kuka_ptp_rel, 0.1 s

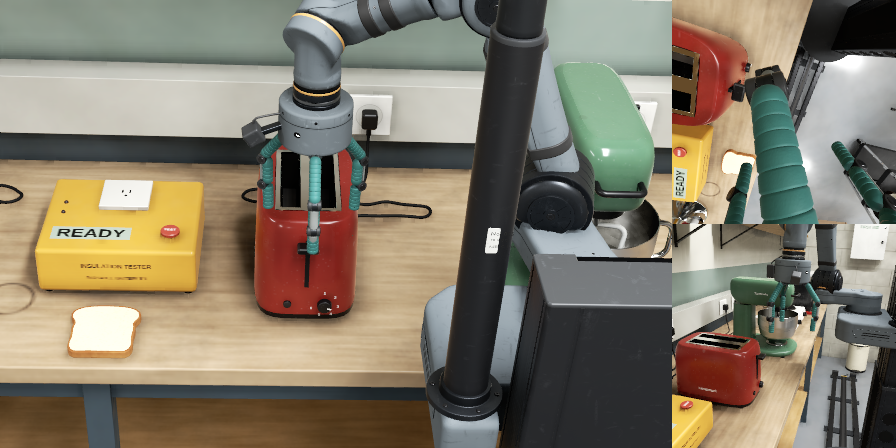R joints -10 -66 14 105 -20 72 86, 295 343 1124, 1 0 -100, -50 -87 0, 128. Torso joints 855. Camera -1022 392 2031, 82 -5 -57, -3 -100 5

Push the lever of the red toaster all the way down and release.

END
